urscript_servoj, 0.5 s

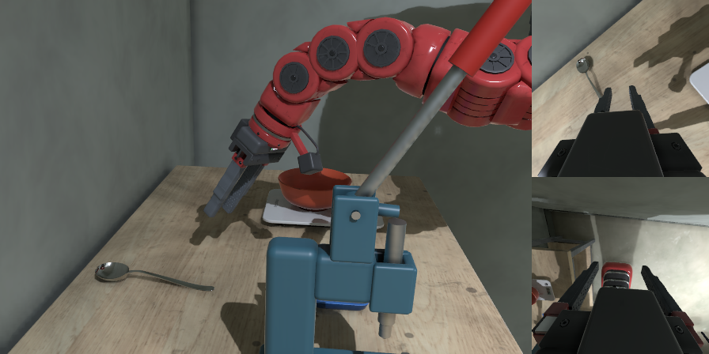R joints 3 38 -14 -6 10 -29 23, 685 5 329, 0 0 -100, 0 -100 0, 80. L joints 79 3 23 26 44 -25 -12, 106 678 98, 11 50 -86, 86 -48 -17, 32. Torso joints 845. Camera -590 547 384, 94 9 -32, 10 -99 2
servoj([0.0503, 0.6565, -0.2454, -0.1014, 0.1824, -0.5072, 0.4000]) # right
rq_move(0) # right
servoj([1.3717, 0.0504, 0.4015, 0.4451, 0.7667, -0.4420, -0.2016]) # left
rq_move(154) # left
set_torso([0.845])

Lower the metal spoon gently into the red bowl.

servoj([0.0510, 0.6563, -0.2450, -0.1012, 0.1822, -0.5075, 0.3989]) # right
servoj([1.3268, 0.1168, 0.3398, 0.2978, 0.6844, -0.3371, -0.1031]) # left
